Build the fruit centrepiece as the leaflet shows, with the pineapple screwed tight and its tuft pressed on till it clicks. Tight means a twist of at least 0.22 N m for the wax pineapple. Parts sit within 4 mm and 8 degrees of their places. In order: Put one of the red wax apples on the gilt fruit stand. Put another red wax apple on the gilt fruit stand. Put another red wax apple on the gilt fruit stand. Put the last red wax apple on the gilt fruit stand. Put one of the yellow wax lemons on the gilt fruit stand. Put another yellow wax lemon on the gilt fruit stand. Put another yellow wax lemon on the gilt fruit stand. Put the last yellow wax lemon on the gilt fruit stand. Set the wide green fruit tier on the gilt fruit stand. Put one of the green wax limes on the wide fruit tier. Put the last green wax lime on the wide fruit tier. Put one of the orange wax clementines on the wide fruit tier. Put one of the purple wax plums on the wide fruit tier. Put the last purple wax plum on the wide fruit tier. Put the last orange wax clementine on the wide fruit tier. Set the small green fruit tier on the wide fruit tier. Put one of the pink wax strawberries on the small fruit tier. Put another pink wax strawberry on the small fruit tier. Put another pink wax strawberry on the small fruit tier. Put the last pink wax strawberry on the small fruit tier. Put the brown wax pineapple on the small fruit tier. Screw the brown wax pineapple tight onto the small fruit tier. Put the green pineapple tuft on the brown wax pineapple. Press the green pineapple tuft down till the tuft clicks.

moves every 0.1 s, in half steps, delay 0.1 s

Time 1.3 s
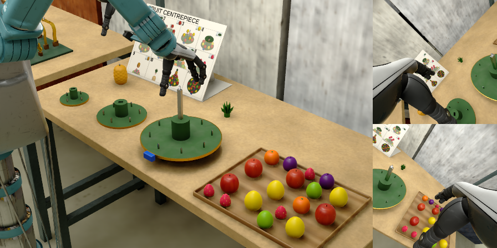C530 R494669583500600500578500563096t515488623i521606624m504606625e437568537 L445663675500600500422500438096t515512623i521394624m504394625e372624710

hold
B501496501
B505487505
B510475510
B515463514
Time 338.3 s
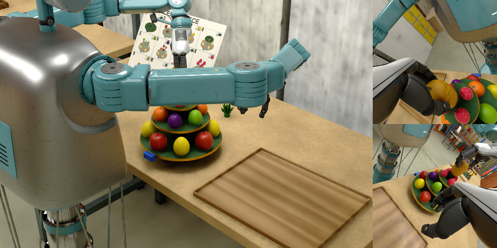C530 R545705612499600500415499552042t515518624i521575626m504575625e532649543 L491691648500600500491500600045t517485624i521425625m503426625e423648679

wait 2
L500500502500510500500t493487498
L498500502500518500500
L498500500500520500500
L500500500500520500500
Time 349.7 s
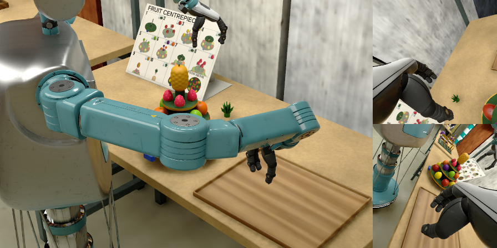C530 R542705535500600500454499589042t515518624i521575626m504575625e496649482 L515679682500600500405500468076t515499625i521408625m504408625e425617701

L496500506 B500500496
L498500504
hold
hold
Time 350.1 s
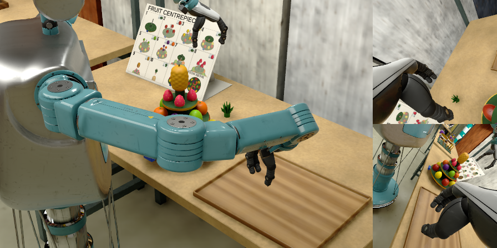C530 R542705533500600500455499589042t515518624i521575626m504575625e495649481 L515679682500600500405500468076t515499625i521408625m504408625e425617702

hold
L506512506500498500500t500496500i500504500m500504500e506514504
L513526515500496500500i500505500m500505500e513530509
L520540524500496500500t500496500e519542511
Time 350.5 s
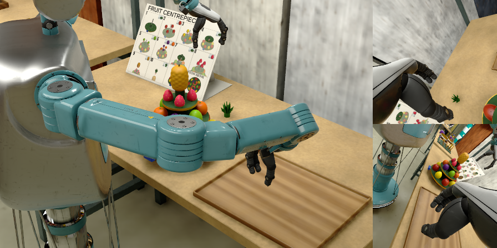C530 R542705533500600500455499589042t515518624i521575626m504575625e495649481 L516682683500600500406500467071t516497625i521411625m504411625e426620703

L526548528500494500500i500501500m500501500e521550512
L532558534500492500500t500493500i500504500m500502500e527560510
L537568539500490500500t500499500i500501500m500501500e532558504
L539574541500490498500t500495500i500504500m500503500
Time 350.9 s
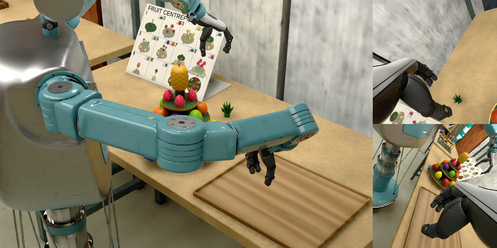C530 R542705533500600500455500589042t515518624i521575626m504575625e495649481 L522692689499600500407499463064t516493625i521414625m504413625e430628704

L539576541500490498500t500502500i500498500m500499500
L533580539502490498500m500499500
L527584536502490498500
L522590532500490500500e535540485
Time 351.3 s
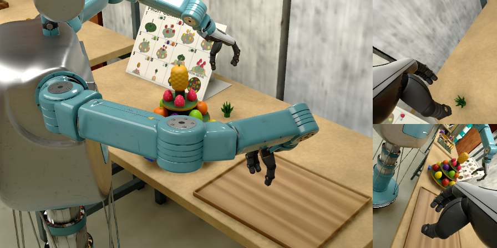C530 R542705533500600500455500589042t515518624i521575626m504575625e495649481 L529708697500600500410500456065t515493625i521413625m504413625e438638703

L518592525500490500500e533542482
L513588515500492498500e529544484
L507586509502494498500e525544484
L506574504
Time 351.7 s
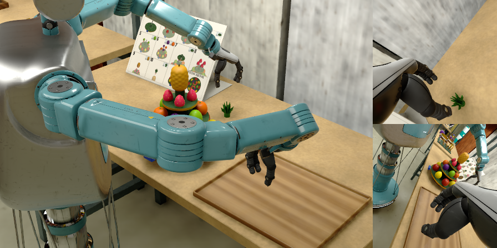C530 R542706533499600500455500589042t515518624i521575626m504575625e495649481 L533729702499600500414500450066t515494625i521413625m504413625e446649698

L502562500
L500550498e504542494
L500536498
L498518500
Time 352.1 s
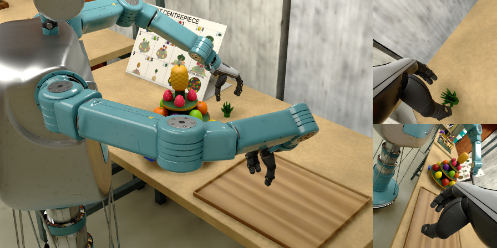C530 R542706533500600500455500589042t515518624i521575626m504575625e495649481 L533740702499600501414500449066t515494625i521413625m504413625e448655697

L500504500
hold
hold
L500514498
L500528498
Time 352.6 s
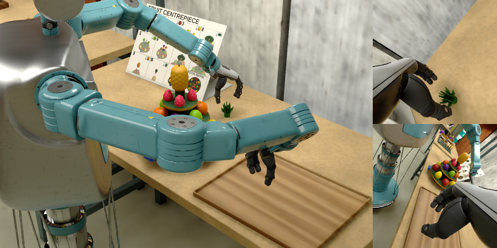C530 R542705533500600500455499589042t515518624i521575626m504575625e495649481 L533741702500600501414500449066t515494625i521413625m504413625e448658696

L500540498
L502546498
L502548500
L500542500
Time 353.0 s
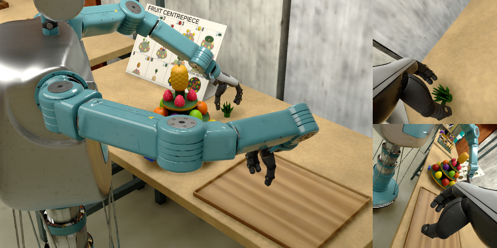C530 R542705533500600500455500589042t515518624i521575626m504575625e495649481 L533750702500600501414500449066t515494625i521413625m504413625e450664693

L500534500
L500524500
L500512500
L500504500
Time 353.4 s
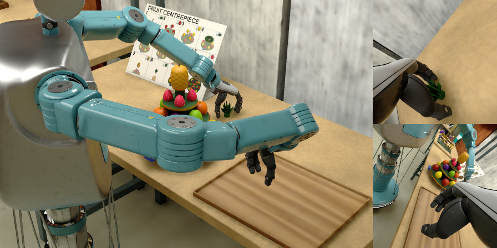C530 R542705533500600500455500589042t515518624i521575626m504575625e495649481 L533756702500600501414500449066t515494625i521413625m504413625e451668691

hold
hold
Lt500498500i500503500m500503500
Lt500496500i500505500m500505500
Lm500505500
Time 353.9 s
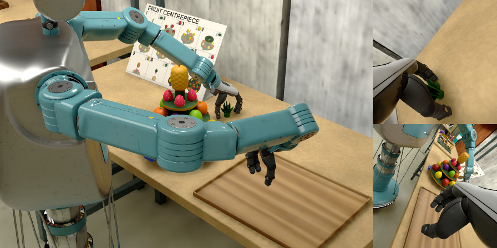C530 R542705533500600500455499589042t515518624i521575626m504575625e495649481 L533757702500600501414500449062t516492625i521415625m504415625e451668691

Lt500496500i500505500m500505500
Lt500496500i500505500m500505500
Lt500496500i500505500m500505500
Lt499496500i500505500m500505500
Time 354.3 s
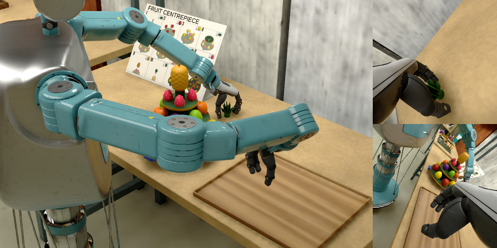C530 R542705533500600500455499589042t515518624i521575626m504575625e495649481 L533757702500600501414500449051t516488625i521421625m504421625e451668691

Lt499496500i500505500m500505500
Lt500496500i500505500m500505500
Lt500496500i500505500m500505500
Lt500496500i500505500m500505500
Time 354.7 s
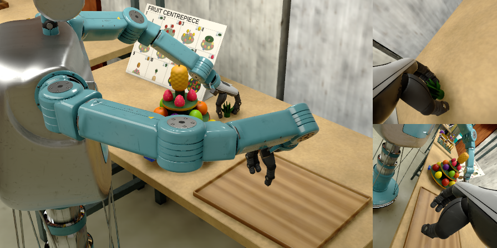C530 R542705533500600500455499589042t515518624i521575626m504575625e495649481 L533757702500600501414500449041t515483625i521427625m504427625e451668691

Lt500495500i500505500m500505500
Lt500495500i500505500m500505500
Lt500495500i500505500m500505500
Lt500495500i500505500m500505500
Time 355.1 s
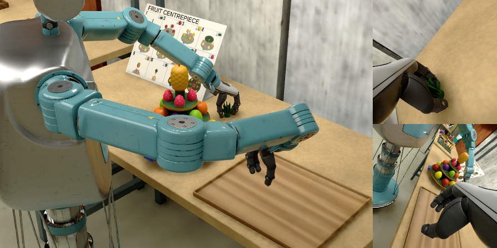C530 R542705533500600500455499589042t515518624i521575626m504575625e495649481 L533757702500600501414500449031t515479625i521432625m504432625e451668691

Lt500495500i501505500m500505500
Lt500495500i501506500m500505500
Lt500494500i500506500m500505500
Lt500494500i500506500m500506500
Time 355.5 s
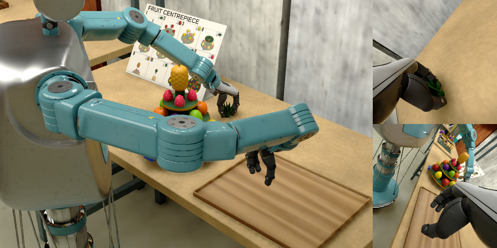C530 R542705533500600500455499589042t515518624i521575626m504575625e495649481 L533757702500600501414500449018t515473625i521439626m504439626e451668691

Lt500499500i500506500m500506500
Lt500495499i500503499m500502499
Lt501487496i499506497m500502498
Lt502478493i499509495m500503497
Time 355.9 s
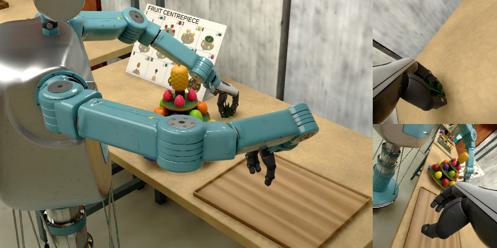C530 R542705533500600500455499589042t515518624i521575626m504575625e495649481 L533756702500600501414500449016t515473625i521442626m504441626e451668691

Li499510496m500505497
Lt501481494i499511496m500507497
Lt500487497i499507498m500506498
hold
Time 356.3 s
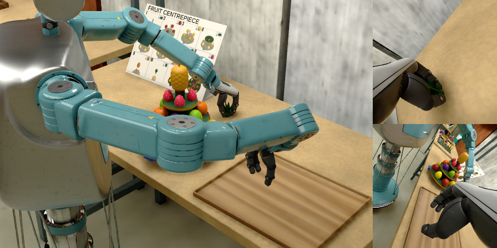C530 R542705533500600500455499589042t515518624i521575626m504575625e495649481 L533757702500600501414500449013t516470624i521443625m504440625e451668691

hold
Lm501505498
L500498500
L498488500
L498474502
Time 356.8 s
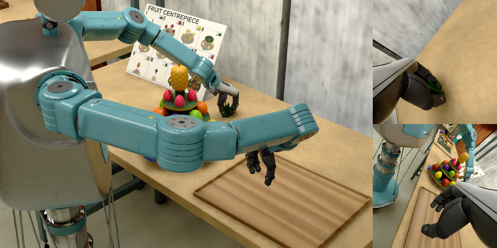C530 R542705533500600500455499589042t515518624i521575626m504575625e495649481 L533756702500600501414500449014t516470625i521442625m504440625e451667692

L500458502e493468514
L502444498498500500500e493460516
L502430500e489454519
L502420500e484450521
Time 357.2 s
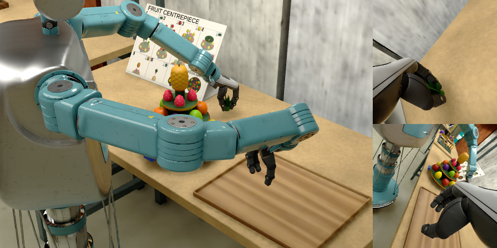C530 R542705533500600500455499589042t515518624i521575626m504575625e495649481 L533748702500600501414500449014t516470625i521442625m504440625e450662694

L500410498500508502500
L496406494500518502500t499486496
L491402489500524502500i500508498
L485402485500526502500t499484495i500509497m500506498
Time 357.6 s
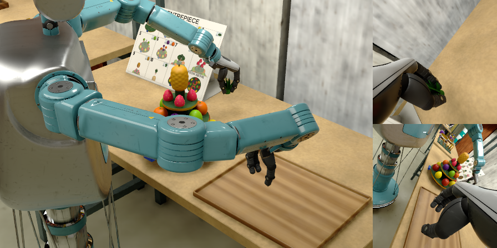C530 R542705533500600500455499589042t515518624i521575626m504575625e495649481 L533727701500600501410500457014t516470625i521442625m504440625e443649701

L482406477500526502500t500482494i500510496m500507497e462450519
L478410468500526502500t500481494i499510496e467454516
Re502498502 L473414460500526502500e465460513
L469418454500526502500e463466513
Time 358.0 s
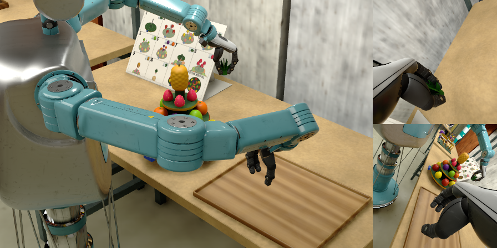C530 R542705533500600500455499589042t515518624i521575626m504575625e495649481 L529708696499600501403499474013t515470624i521443625m504440625e435640704

L465420451500526502500e463468511
L464422449500524502500
L462424447500524504500
L464422445500526504500
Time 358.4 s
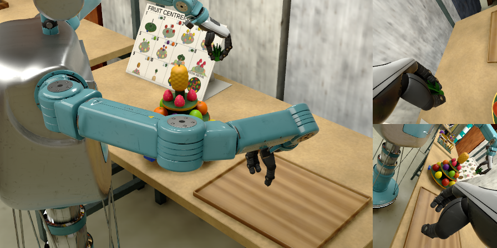C530 R542706533499600500455499589042t515518624i521575626m504575625e495649481 L521691685499600502400499493012t515470624i521443625m504440625e428633707

L462428443500526502500
L458432443500526502500
L454438440500526502500
L451446436500526504500e482476499
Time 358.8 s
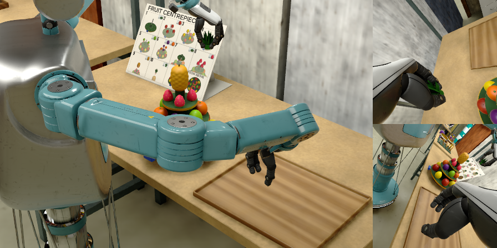C530 R542705533500600500455499589042t515518624i521575626m504575625e495649481 L512676673498600503401498512012t515470624i521443625m504440625e423629707

L447462430500524504500e484480499
L445476426498524502500e486486499
L445492426498524502500
L447504430500524502500
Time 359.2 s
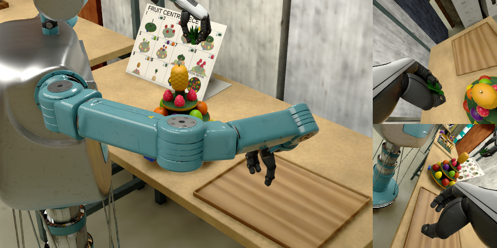C530 R542706533499600500455499589042t515518624i521575626m504575625e495649481 L502669661498600504404497528012t515469624i521443625m504440625e421627707

L456518441500518502500
L467528455500510502500
L482536475
L493534489t499487496i500505498m501506497
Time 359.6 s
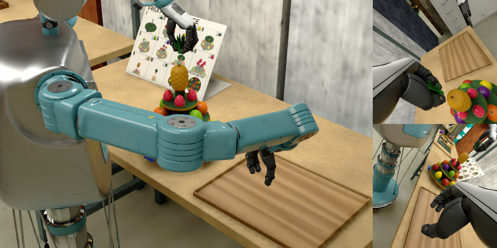C530 R542705533500600500455499589042t515518624i521575626m504575625e495649481 L492673648497600505408495540012t515469624i521443625m504440625e421627707

L498522498
hold
hold
hold
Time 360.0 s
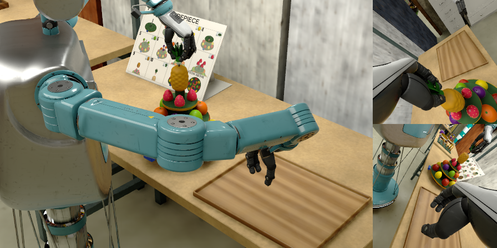C530 R542705533500600500455499589042t515518624i521575626m504575625e495649481 L491676647497600504408495540013t515469624i521443625m504440625e421628708

L500506502
L500512502
L500512502
L500510502
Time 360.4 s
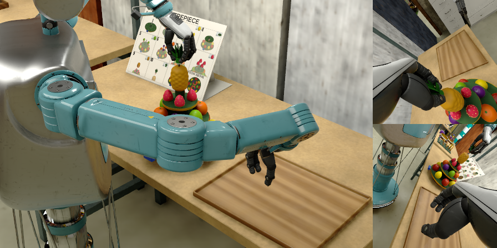C530 R542705533500600500455500589042t515518624i521575626m504575625e495649481 L491678647497600504408495540013t515469624i521443625m504440625e421629708

hold
hold
hold
L500504500
L500506500
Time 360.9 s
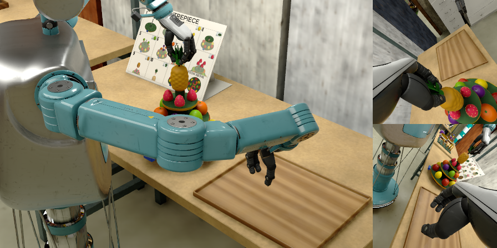C530 R542705533500600500455499589042t515518624i521575626m504575625e495649481 L491679647497600504408495540013t515469624i521443625m504440625e421630708

L500508500
L500508500
L500508498
L500506498
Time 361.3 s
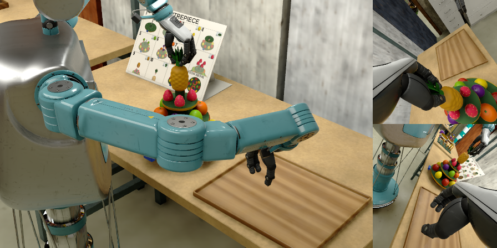C530 R542705533500600500455499589042t515518624i521575626m504575625e495649481 L491680647497600504408495540013t515469624i521443625m504440625e421630708

L500506498
hold
L500506500t499486496
Lt500484495i499507498m500508497
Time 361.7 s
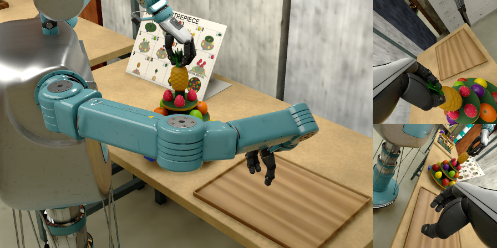C530 R542705533500600500455500589042t515518624i521575626m504575625e495649481 L491681647497600504408495540013t515470624i521443624m504440625e421630708

Lt500482494
Li499508498m500509497
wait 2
L500506500t502474490i499513495m501511495
Lt502472489i499513494
L500508500i499513494m501512495
hold
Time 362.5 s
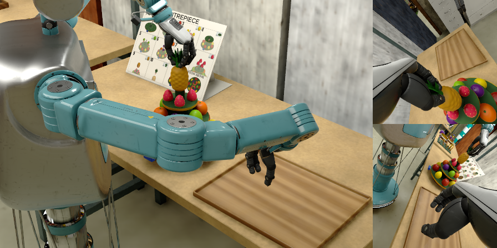C530 R542705533500600500455499589042t515518624i521575626m504575625e495649481 L491682647497600504408496540011t514469624i520445625m504440625e421631708

L500510500
Li500511496m501513494
hold
hold
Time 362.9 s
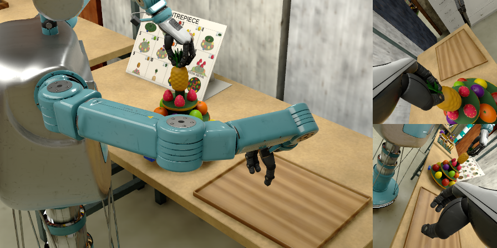C530 R542705533500600500455500589042t515518624i521575626m504575625e495649481 L491682647498600504408496540007t515466623i521448624m504441625e421631709

L502506500t501478492i499508497m500511496
L502504500t501480493i499505498m500510496e502492498
L502500500t501482494i500504498m500509496
L502498502t501483494m501509496
Lt501484495i500503499m501510495
